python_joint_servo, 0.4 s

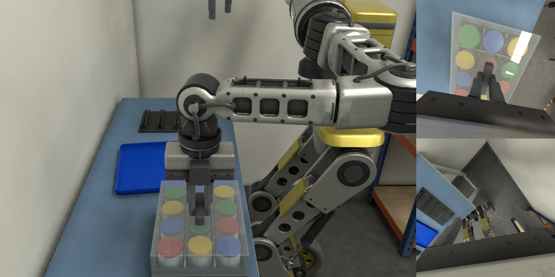R joints 111 73 -82 120 -70 111 -109, 331 -304 267, 0 0 -100, -34 -94 0, 110. L joints 95 106 -98 110 87 -87 -78, 275 518 94, 0 1 -100, -99 -15 0, 15. Torso joints 373. Base. Camera 191 1054 533, 11 -87 -48, -99 -13 1
right.servo_j([1.934, 1.267, -1.428, 2.088, -1.216, 1.936, -1.896])
right.gripper.move(0.110)
left.servo_j([1.660, 1.853, -1.718, 1.911, 1.517, -1.521, -1.354])
left.gripper.move(0.015)
torso.move(0.373)
base.move(0.000, 0.000, 0.000)

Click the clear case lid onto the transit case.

right.servo_j([1.933, 1.267, -1.428, 2.089, -1.217, 1.936, -1.896])
left.servo_j([1.662, 1.850, -1.714, 1.908, 1.519, -1.527, -1.355])
left.gripper.move(0.040)
